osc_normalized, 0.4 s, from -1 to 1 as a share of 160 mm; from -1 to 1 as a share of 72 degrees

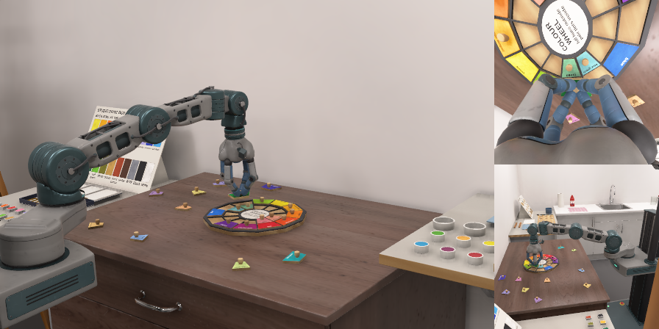R 756 -48 915, 5 -1 -100, -7 100 -1, 7, tips 0 -14 156, 13 0 157, 0 12 156, -13 0 157. Base. Camera -853 -1314 1508, 77 59 -25, 60 -80 -5

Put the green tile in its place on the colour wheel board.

[0.073, 0.012, -0.039, 0.001, -0.006, 0.053, 1.00, 0.000, 0.000, 0.000, 0.004, -0.006, 0.000, 0.000, 0.000, 0.000, 0.002, -0.006, -0.006, 0.000, 0.000, 0.000]
